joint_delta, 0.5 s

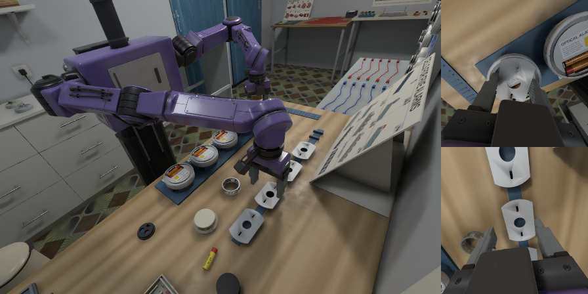R joints 90 -20 44 8 -13 -101 -34, 644 0 49, 0 0 -100, 100 3 0, 70. L joints 151 82 22 127 -60 -96 30, 387 339 60, 0 0 -100, -64 -77 0, 57. Torso joints 730. Base. Camera 829 -316 485, -58 53 -62, 74 66 -13

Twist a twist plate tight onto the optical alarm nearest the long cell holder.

R495497502491498497498500 L485504513501495499657492 T501 B500500500
